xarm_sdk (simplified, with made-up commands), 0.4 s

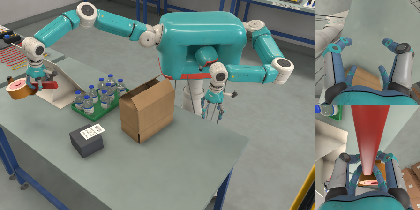R 222 -809 243, -12 -17 -98, 43 -90 10, 26, tips 0 -19 121, 20 0 121, 0 20 123, -21 0 122. L 376 -7 156, 0 -1 -100, 83 56 0, 90, tips 0 52 123, 52 0 123, 0 -51 123, -52 0 123. Base. Camera 1350 -373 969, -79 9 -61, 10 99 1
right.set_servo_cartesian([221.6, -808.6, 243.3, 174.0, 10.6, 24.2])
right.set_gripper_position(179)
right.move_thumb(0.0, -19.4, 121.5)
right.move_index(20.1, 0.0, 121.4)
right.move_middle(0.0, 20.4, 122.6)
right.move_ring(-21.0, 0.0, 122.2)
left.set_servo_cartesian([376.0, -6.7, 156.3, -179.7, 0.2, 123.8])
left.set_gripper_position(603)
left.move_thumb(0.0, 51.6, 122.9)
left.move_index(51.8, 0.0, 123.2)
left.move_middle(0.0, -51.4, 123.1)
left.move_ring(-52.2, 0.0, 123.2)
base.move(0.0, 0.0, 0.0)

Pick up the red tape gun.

right.set_servo_cartesian([280.5, -732.2, 295.0, 180.8, 5.2, 35.0])
right.set_gripper_position(79)
right.move_thumb(0.0, 9.9, 100.9)
right.move_index(-19.1, 0.0, 88.4)
right.move_middle(0.0, -20.9, 86.1)
right.move_ring(19.5, 0.0, 87.7)
left.set_servo_cartesian([375.9, -6.4, 156.3, -179.7, 0.2, 123.8])
left.set_gripper_position(607)
left.move_index(52.5, 0.0, 123.0)
left.move_ring(-52.0, 0.0, 123.5)
base.move(-0.1, 0.0, 0.0)
